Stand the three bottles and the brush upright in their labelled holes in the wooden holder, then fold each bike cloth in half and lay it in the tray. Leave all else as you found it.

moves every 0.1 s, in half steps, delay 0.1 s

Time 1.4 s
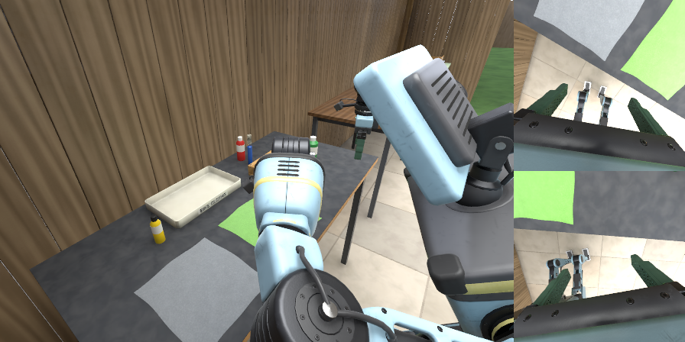C531 R583599450500600499534501594110e655559470 L515610363500600500533500594110e510568287

hold
B504500498
B514500494
B527500488
B541500482
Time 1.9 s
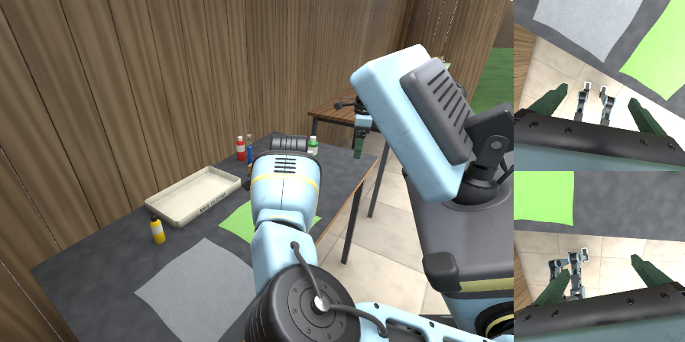C531 R581598452500600499535501594110e653559472 L511610367500600500535500594110e503568292

B551500477
B558499474
B561499473
B561499473
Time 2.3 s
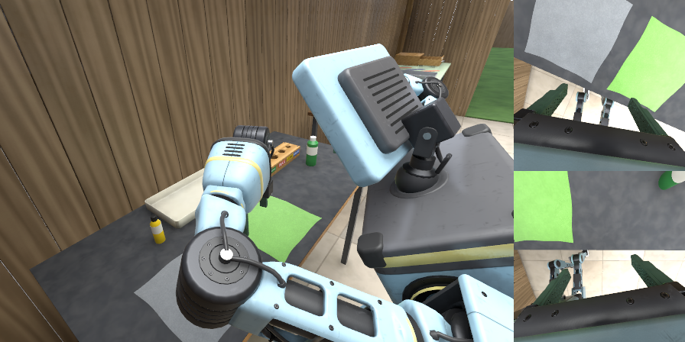C531 R568599463500600499541501591110e644560476 L493610382500600500541500591110e485568304

B558500474
B551500477
B542500481
B530500486
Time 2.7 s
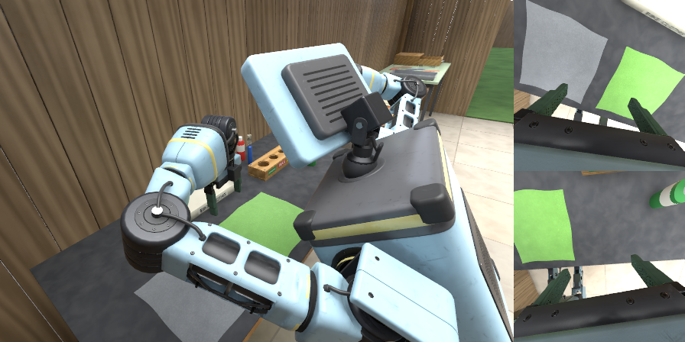C531 R554599477500600499548501587110e629560485 L472610403500600500548500588110e455568328

B517500492
hold
hold
hold
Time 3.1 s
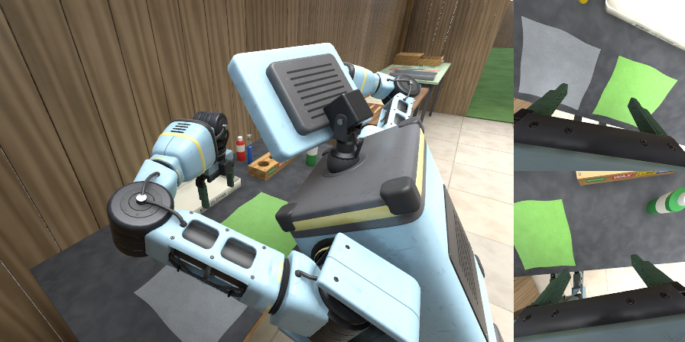C531 R552599479500600499550501587110e627559486 L469610406500600500550500587110e451568333

hold
hold
hold
hold
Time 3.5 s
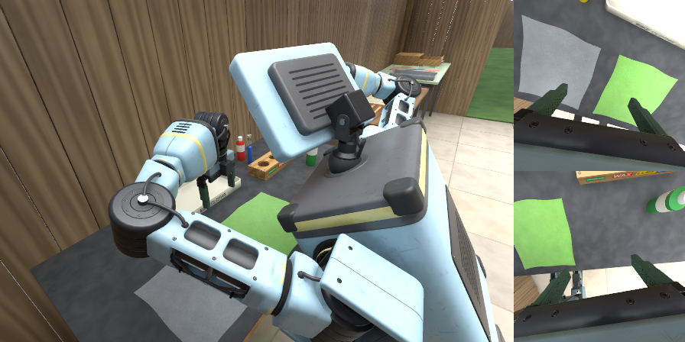C531 R552599479500600499550501587110e627559486 L470610406500600500549500587110e451568332

R490506517505500509460 L492502499502500502460
R480514536510498517460 L480506500502502504460
R473520551513496526460 L470508501503502506461
R468522561515496530466 L464508500505502507500
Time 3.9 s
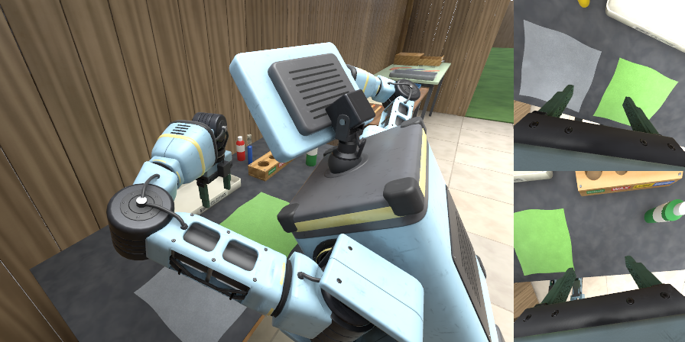C531 R549601484491600504549501587083e628563488 L467611406498600501550500586083e451568331

R470520559515498530500 L464508498505502509500
R475518552513498526500 L464508498505504509500
R473516549514496524500e462642538 L462508500505504509500
R468518555515496528500e447656527 L456512499505502509500
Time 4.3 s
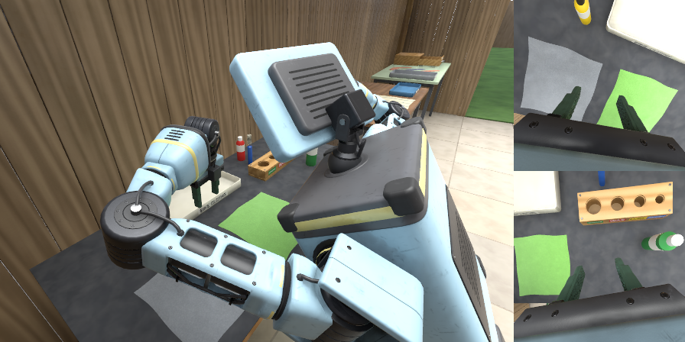C531 R542605498468594515545501589056e625593496 L458613406491599506552500585065e449570328

R465522563517498532500e459642506 L450514499507502511500
R467524567517498532500e469620491 L448512499507504511500
R461520564517498530500e477590486 L450510499507504511500
R440514556514500524500e484534496 L448512499507504511500
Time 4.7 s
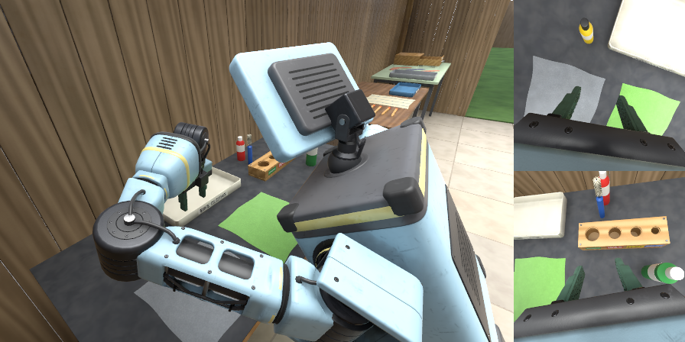C531 R533610511447581524543501590056e618619496 L447616406484598511554499584065e448573324

R421506542509502515500e485482510 L450512499507504511500
R430498519504502504500e478450520 L460510498505502509500
R447492503498502496500e478450520 L472506499505502507500
R460494498497504494500e460470518 L480504500504502504500
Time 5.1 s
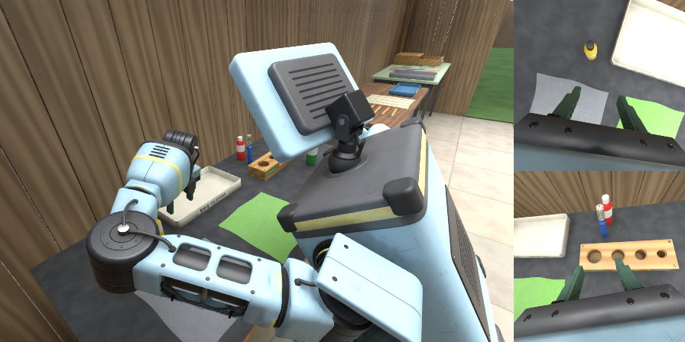C531 R520611516444578527543500590056e615615498 L438618406479597515556499583065e447574321

R462494498497504494500e442500514 L480504500504502504500
R450496495495504491500 L474506499503502506500
R428490493491504489500 L464508500505502509500
R411488489490504485500e371488507 L456512499505502509500
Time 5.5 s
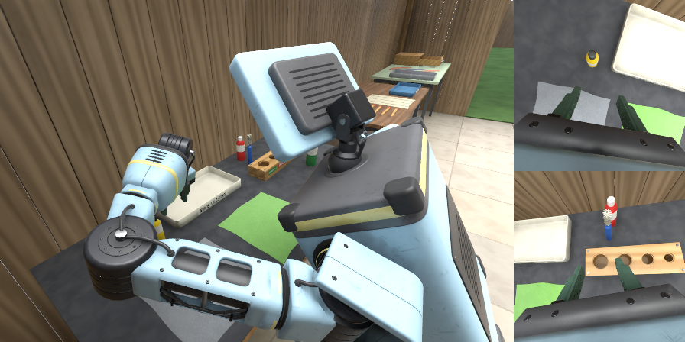C531 R507609515450583525546501589056e594613502 L432619406474595519557499582065e446576319

R401486486490504483500e381460502 L450512499507504511500
R399484486492506483500e392440495 L450510499507504511500
R399482484492506483500e397432485 L452510497507504511500
R399484486490506485500e398428475 L456510499507504511500
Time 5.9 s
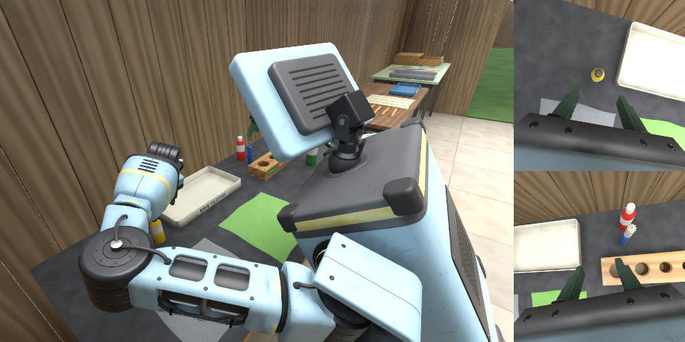C531 R485605512463591521550500587056e568601501 L421621406468592524560500580065e445579316

R399486488490506485500e395432463 L462508500505502509500
R403486490490506485500e395442449 L470506499505502507500
R418492496493506489500e405452448 L478506498504502504500
R441500506497508494500 L484502500504500504500
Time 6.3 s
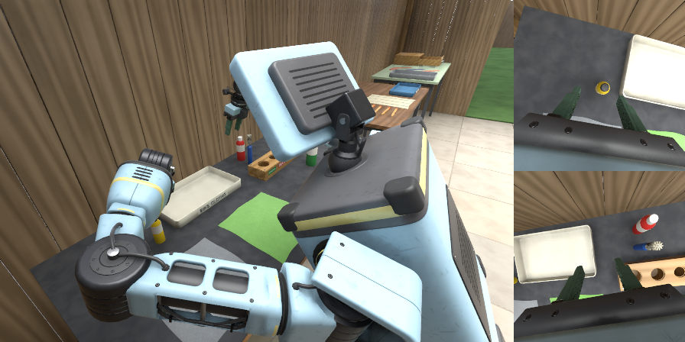C531 R465602510475596516554500584056e546588491 L414623406464589528561500579065e445580314

R495516530504510504500 L494500501
R547530549510512515500
R580538561516512520500
R586538559516512520500
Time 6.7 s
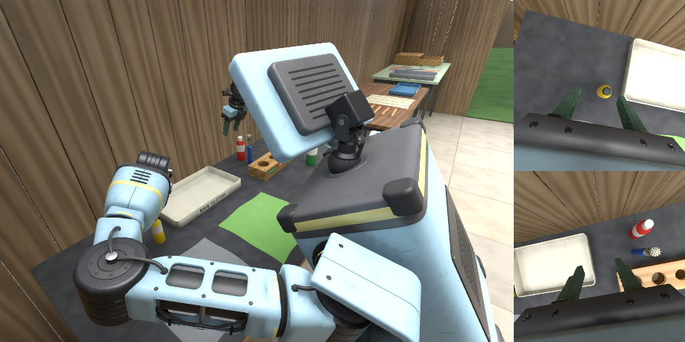C531 R472607519470592525561499579056e556594497 L413623406463588529561500579065e445581314

R583536557516512520500
R579536554516510520500e620532530
R566528545512508515500e601528516
R547520533507506511500
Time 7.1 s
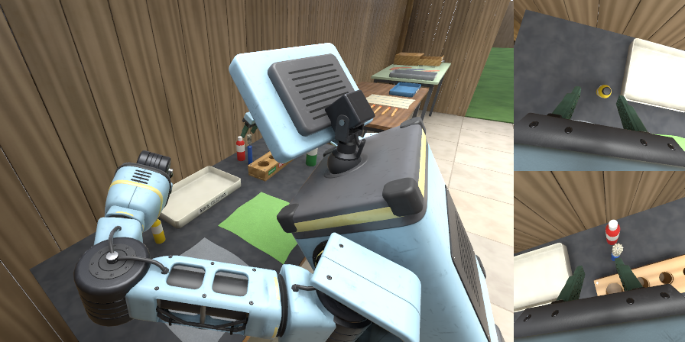C531 R488614530460584537567499575056e580603504 L413623406463588529561500579065e445581314

R524510519503504506500
R509506507 L498504500
hold
hold
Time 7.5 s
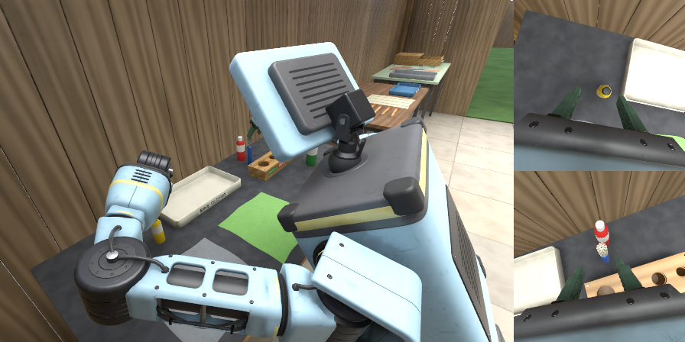C531 R491616532458582539568500573056e585604504 L413623406463588529561500579065e445581314

L516502502
L530504501
L530504501
L524502500
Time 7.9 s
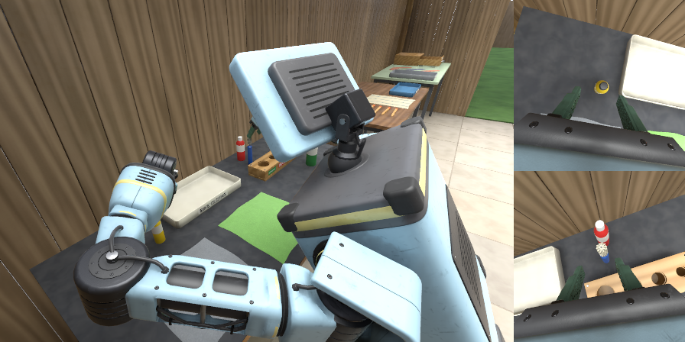C531 R491616532458582539568500573056e585604504 L418624406462588529561500579065e445581313

L514502501
L506500501
hold
hold
L500500500500502500500
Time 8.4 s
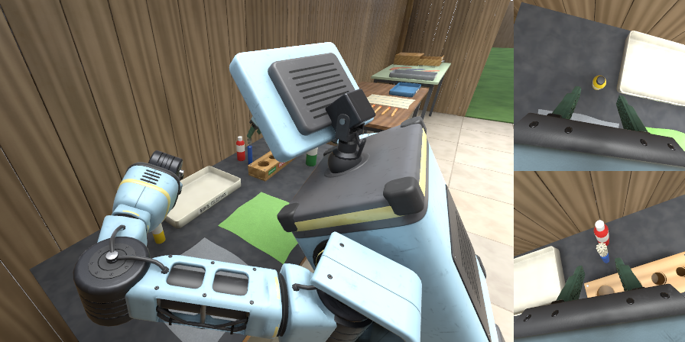C531 R491616532458582539568500573056e585604504 L420624406462588529561500579065e445581313

hold
hold
R509520507502500500500 L493520505
R514544516 L485540512498498498500
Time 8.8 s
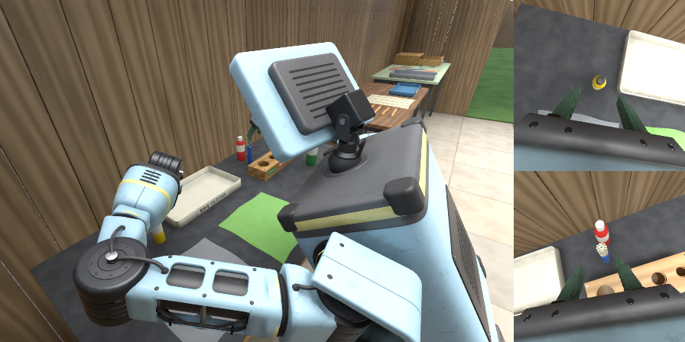C531 R491616532458582539568500574056e586604504 L420624406463588529562500579065e445581314

R495562526 L478554518
R472570533 L476560522
R464570533 L476560518
R467562529 L478552516
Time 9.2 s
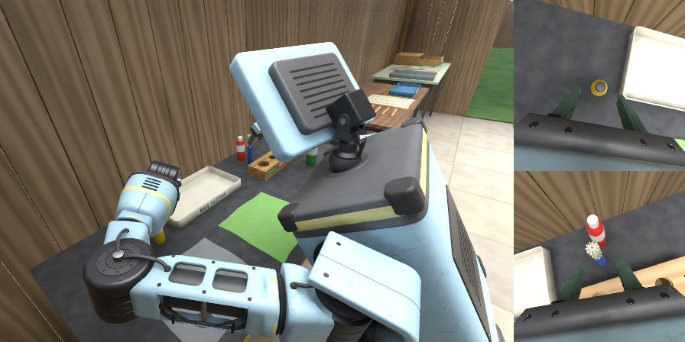C531 R489630538458582539568500574056e585610503 L415636410464589528561500579065e444588319

R476548522 L485540510
R482534516 L489528509
R491516509 L493514505
R498506504
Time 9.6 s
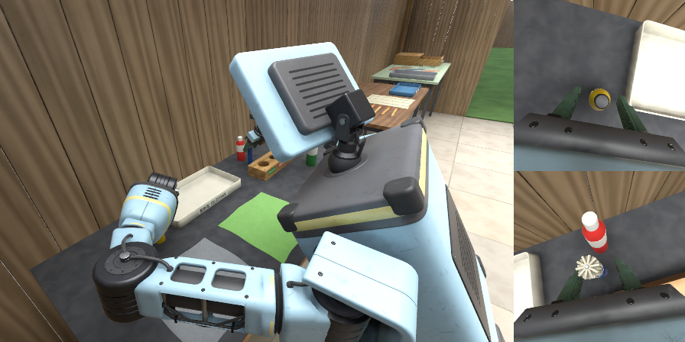C531 R484640543458582539568500574056e581613502 L412644413463589528561500579065e444591321

hold
R500500500500500500460 L500500500500500500460
R500500500500500500460 L500500500500500500460
R500498498500500500463 L500500500500500500468
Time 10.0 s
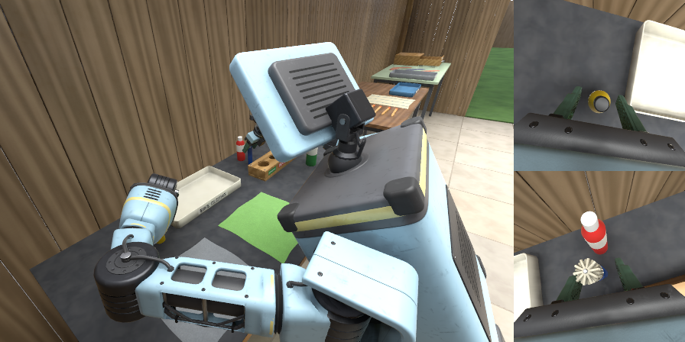C531 R484640543458582539568500574043e581613502 L411644413463589528561500579048e444591321

hold
R500500500
hold
hold
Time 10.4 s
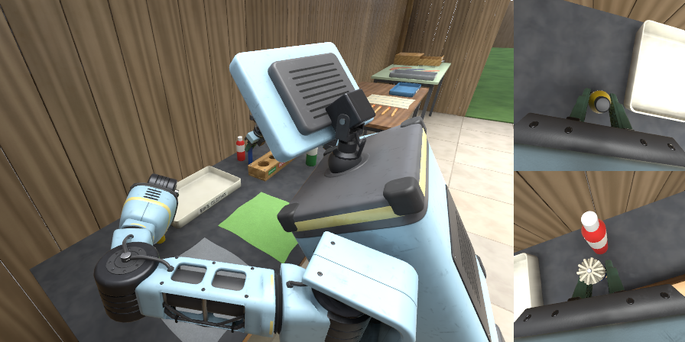C531 R484640543458582539568500574023e581613502 L412644413463589528561500579033e444591321

hold
R500472498 L500486500
R499442492 L502468500
R495422469500498502500e489470505 L508450505502502500500e502470502
R490422443498496500500e488470503 L515444512
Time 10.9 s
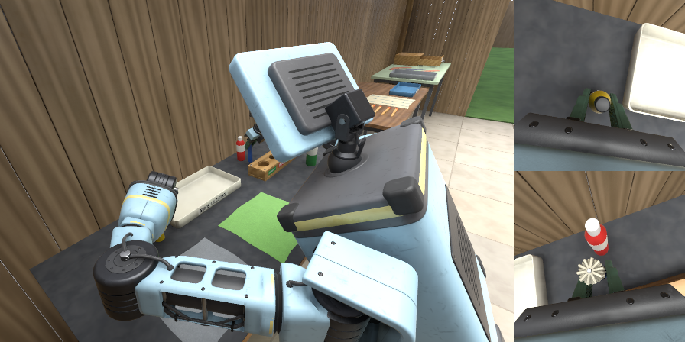C531 R484632541458582539568500574023e580609503 L412640413463589528561500579033e445588321

R486436420500494500500e486480501 L528448523500504500500
R480452405500492500500e480490498 L539458534500508500500
R478470397498492500500e474494497 L550472543500508500500
R479478395498492500500 L554482546500508502500
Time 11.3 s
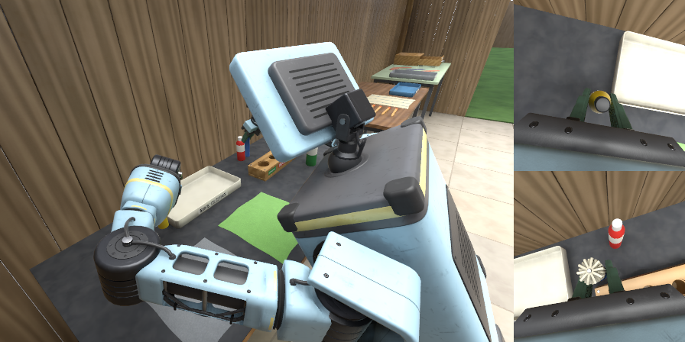C531 R480619523455581537564500577023e576606503 L419630419465589530564500577033e446583326

R479490393500492500500 L556488546500510502500
R477498391500492500500 L554488546502510500500
R477510393498492498500 L550492541502508500500
R478516399498492498500 L542494537500506500500
